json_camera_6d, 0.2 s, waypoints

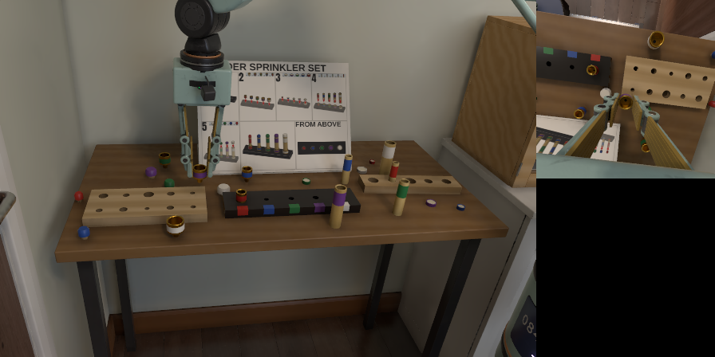R -159 -31 1035, -9 87 49, -98 0 -19, 32. Base. Camera 1368, 6 -87 -48
{"arm": {"position": [-0.159, -0.031, 1.035], "rotation": [0.167, 0.499, -0.850, -0.982, 0.002, -0.191], "gripper": 0.032}, "base": [0.000, 0.000, 0.000]}

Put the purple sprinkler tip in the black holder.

{"arm": {"position": [-0.106, -0.028, 1.033], "rotation": [0.167, 0.491, -0.855, -0.984, 0.022, -0.179], "gripper": 0.022}, "base": [0.000, 0.000, 0.000]}
